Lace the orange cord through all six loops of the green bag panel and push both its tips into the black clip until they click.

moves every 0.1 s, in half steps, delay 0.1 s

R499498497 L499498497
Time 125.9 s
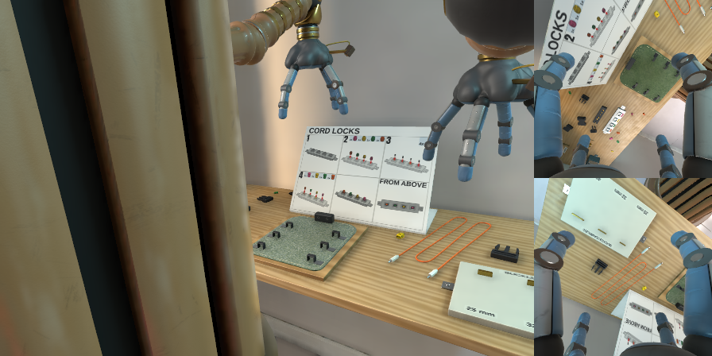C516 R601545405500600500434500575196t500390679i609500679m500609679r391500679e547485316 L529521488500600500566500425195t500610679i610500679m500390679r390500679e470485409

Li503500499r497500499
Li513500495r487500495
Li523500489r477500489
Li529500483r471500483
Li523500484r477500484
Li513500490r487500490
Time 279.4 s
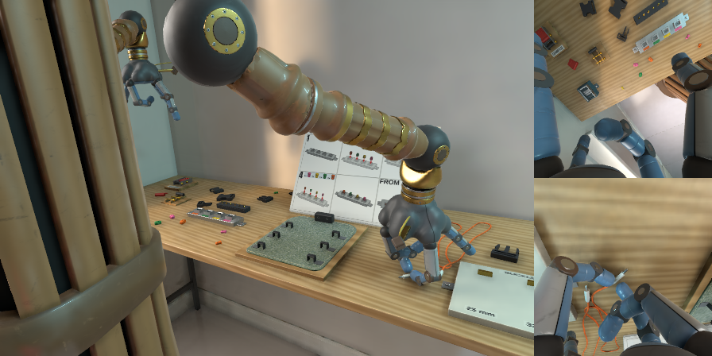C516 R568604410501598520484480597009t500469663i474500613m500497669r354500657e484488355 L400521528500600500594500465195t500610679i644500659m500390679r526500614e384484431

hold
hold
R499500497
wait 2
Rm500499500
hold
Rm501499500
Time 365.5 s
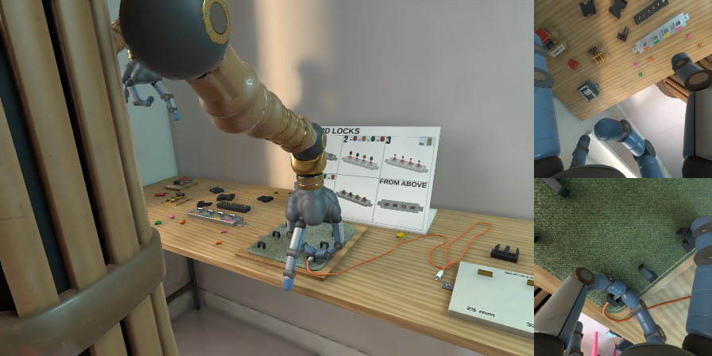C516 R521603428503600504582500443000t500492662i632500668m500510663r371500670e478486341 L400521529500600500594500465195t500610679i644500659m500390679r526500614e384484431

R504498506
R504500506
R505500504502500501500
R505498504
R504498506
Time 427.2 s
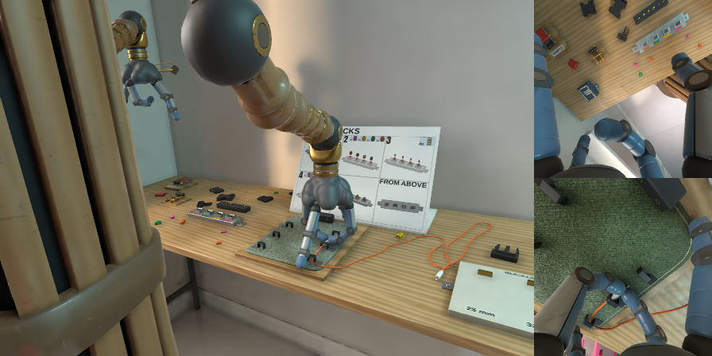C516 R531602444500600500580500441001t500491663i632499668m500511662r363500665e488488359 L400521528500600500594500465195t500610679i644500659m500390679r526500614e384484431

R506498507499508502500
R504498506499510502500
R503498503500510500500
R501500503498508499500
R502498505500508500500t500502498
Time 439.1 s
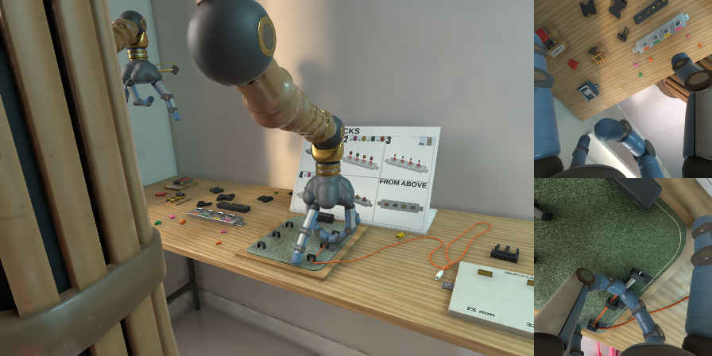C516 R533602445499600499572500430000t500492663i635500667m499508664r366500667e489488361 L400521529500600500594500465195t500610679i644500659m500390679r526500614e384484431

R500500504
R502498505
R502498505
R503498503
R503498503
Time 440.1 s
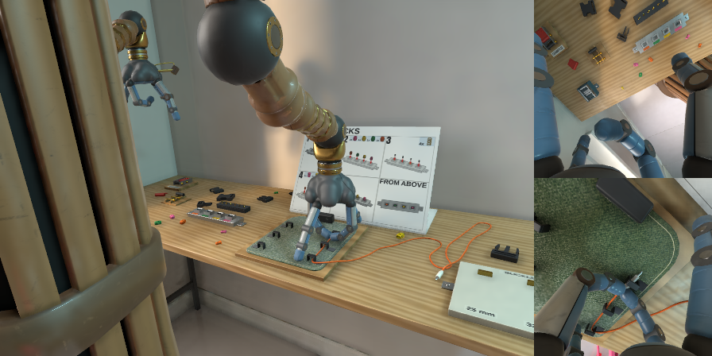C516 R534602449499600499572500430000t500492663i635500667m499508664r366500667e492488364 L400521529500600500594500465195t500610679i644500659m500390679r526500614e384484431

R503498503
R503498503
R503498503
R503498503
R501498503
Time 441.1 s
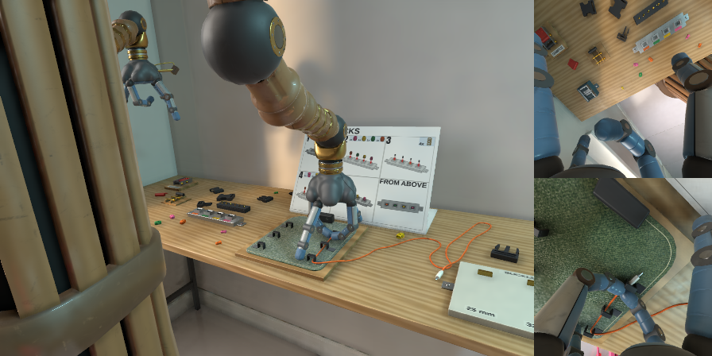C516 R535602450499600499572500430000t500492663i635500667m499508664r365500667e493488366 L400521528500600500594500465195t500610679i644500659m500390679r526500614e384484431

R499500497t500493500i511500491m501507500r490500491
R498500495t500493500m500507500r492500493
R497500492t500495501
R493500491t500498500m500502500
R493500491
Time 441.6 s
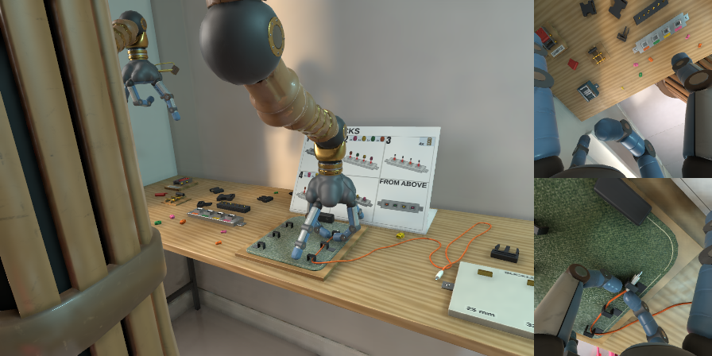C516 R534603449499600499572500430012t500484663i645500658m500515663r354500658e492488365 L400521529500600500594500465195t500610679i644500659m500390679r526500614e384484431

R494502493t500501500
R496500494
hold
R499500497
hold
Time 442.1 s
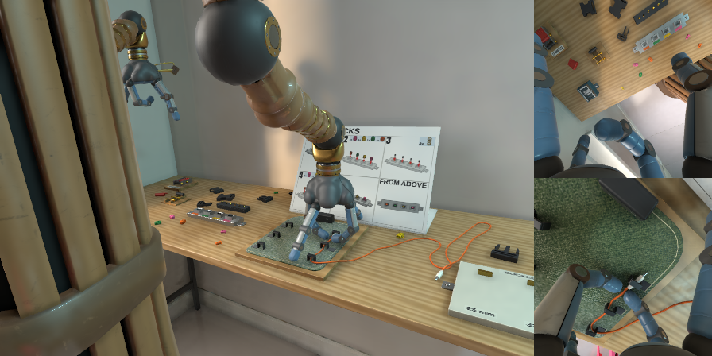C516 R533603448499600499572500430012t500485663i646500658m500516663r354500657e491488364 L400521529500600500594500465195t500610679i644500659m500390679r526500614e384484431

hold
hold
Rt500499500
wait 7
R501498498
R501498496
R502498494
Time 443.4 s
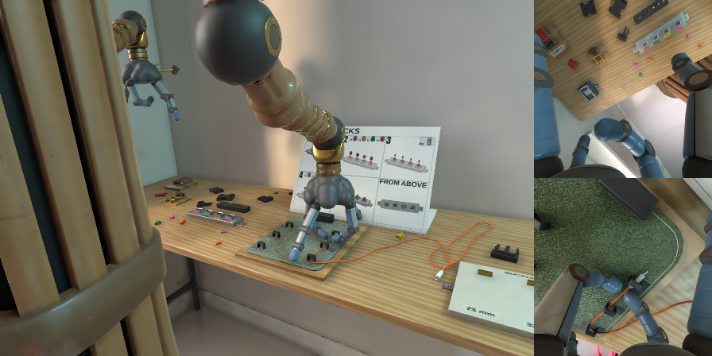C516 R533603448499600499572500430012t500484663i646500658m500516663r354500657e491488364 L400521529500600500594500465195t500610679i644500659m500390679r526500614e384484431

hold
R503498497
hold
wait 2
Rt500505500m500495500
hold
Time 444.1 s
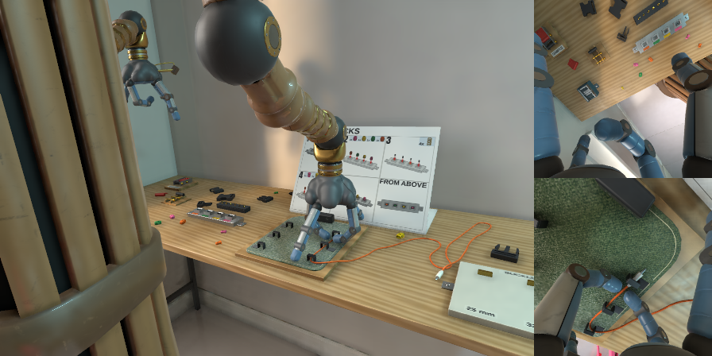C516 R534603447499600499572500430012t500484663i646500658m500516663r354500657e491488363 L400521529500600500594500465195t500610679i644500659m500390679r526500614e384484431

Rt500505500m500495500
Rt500505500m500495500
Rt500505500m500495500
Rt500505500m500494501
Rt500505500m500493501
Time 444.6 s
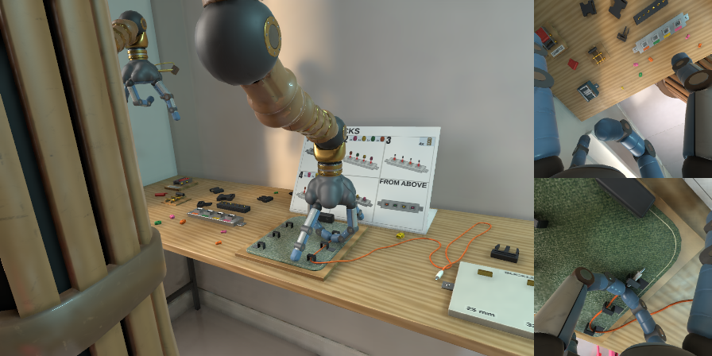C516 R534603447499600499572500430000t500491663i646500658m500509663r354500657e491488363 L400521529500600500594500465195t500610679i644500659m500390679r526500614e384484431

Rt500506500
R499502497t500503497m500496497r501500501
R499504497500502500500t500504496i495500504m500494497r505500504
Ri494500505m500493496r507500506
Ri494500505r507500506
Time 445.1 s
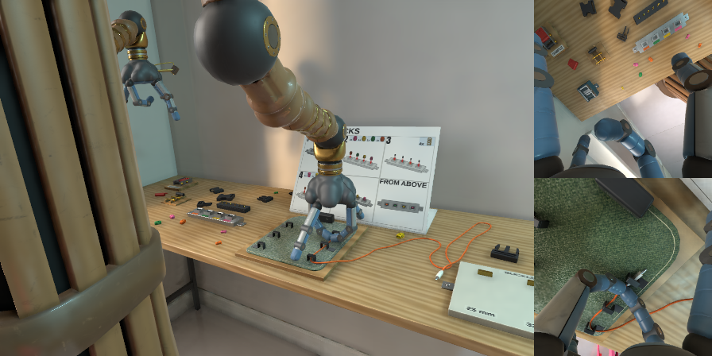C516 R534602447499600500571500430000t500493665i645500658m500507665r355500659e491488363 L400521528500600500594500465195t500610679i644500659m500390679r526500614e384484431

Ri495500504r506500505
Ri494500504
hold
Ri497500502
Rr501500501
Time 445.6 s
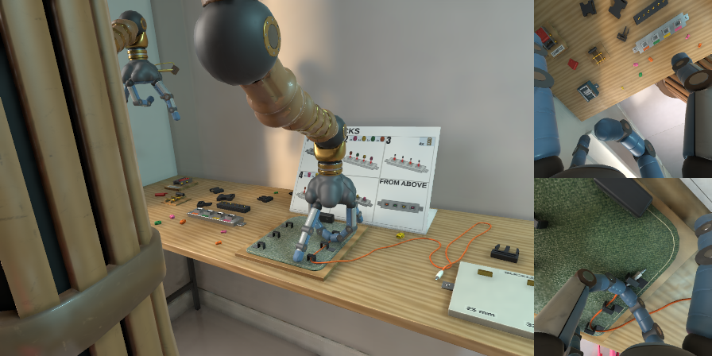C516 R534602447499600500571500429000t500492665i635500666m500506666r364500666e491488363 L400521528500600500594500465195t500610679i644500659m500390679r526500614e384484431

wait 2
R500502500r499500499
R501502503r498500498
R503502503
R503502503r501500500
R503502503r503500502
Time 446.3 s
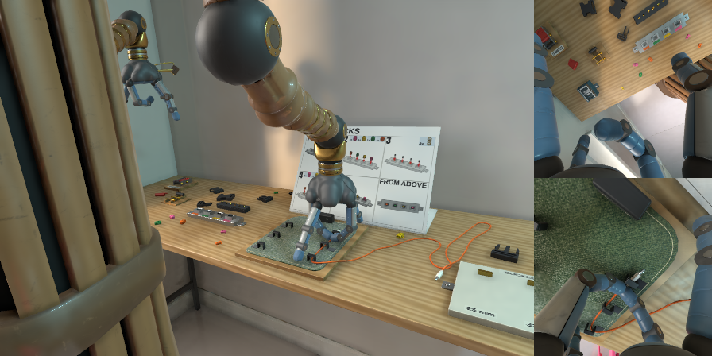C516 R534602448499600499571500429000t500492665i634500666m500506666r363500665e491488364 L400521528500600500594500465195t500610679i644500659m500390679r526500614e384484431

R503502503
R501502503
R501502503
R503502503
R503502503
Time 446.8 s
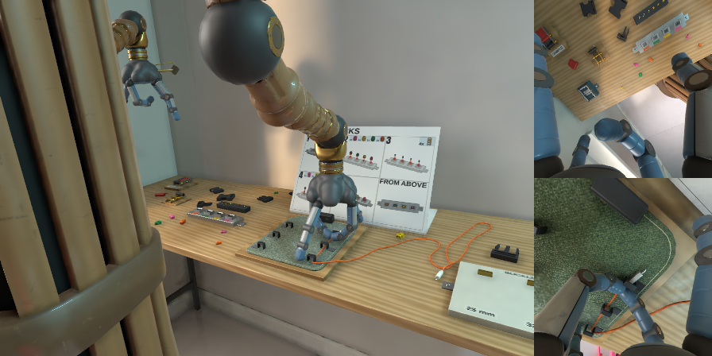C516 R535602449499600499571500429000t500492665i634500666m500506666r366500667e492488365 L400521528500600500594500465195t500610679i644500659m500390679r526500614e384484431

R503502503
R503502503
hold
R501500498
hold
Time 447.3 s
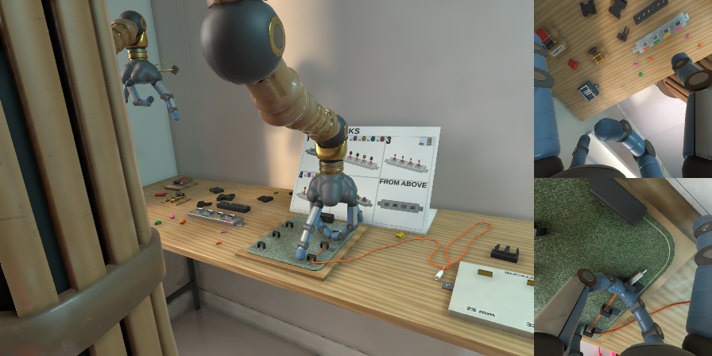C516 R535602449499600499571500429000t500492665i634500666m500506666r366500667e493488365 L400521528500600500594500465195t500610679i644500659m500390679r526500614e384484431

hold
hold
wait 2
R498502499t500504496i501500500m500496497r499500499
R498502499503500499500t500499497i505500497m500502498r495500496
Rt500493497i509500493m500509497r490500492
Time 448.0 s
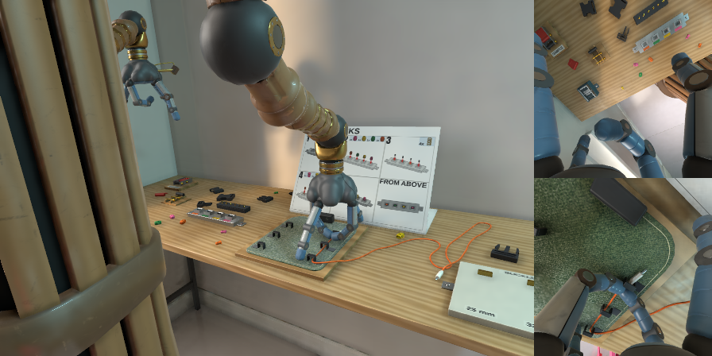C516 R535602449499600499571500429000t500492666i635500666m500506666r366500667e492488365 L400521528500600500594500465195t500610679i644500659m500390679r526500614e384484431

R499500497t500491498i509500492m500511498r494500496
Rt500491499m500510499r492500494
R499500497t500495500
Rt500499500m500502500
hold
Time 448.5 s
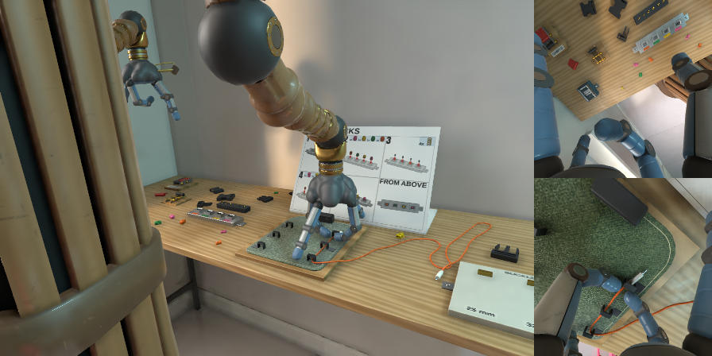C516 R535603449500600500571500430016t500482662i645500658m500517662r354500658e492488364 L400521529500600500594500465195t500610679i644500659m500390679r526500614e384484431

R499498497
hold
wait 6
R499492497
R499484497500498500500
R498476495500494500500
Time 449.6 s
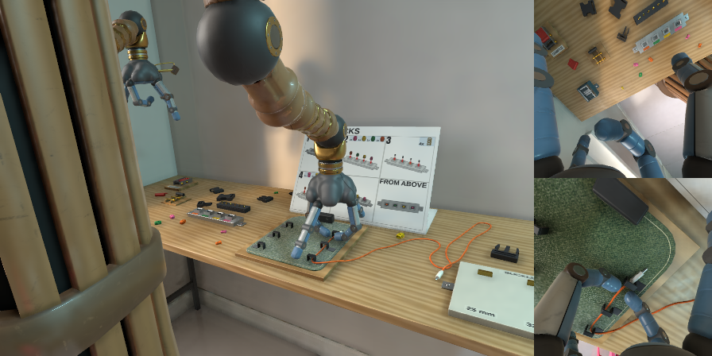C516 R535602449500600501571500430016t500482663i645500657m500517663r354500657e492488364 L400521529500600500594500465195t500610679i644500659m500390679r526500614e384484431

R496472494500488500500
R497470497500480500500
R496472499500474500500
R496472499500470500500
R497472497498470499500
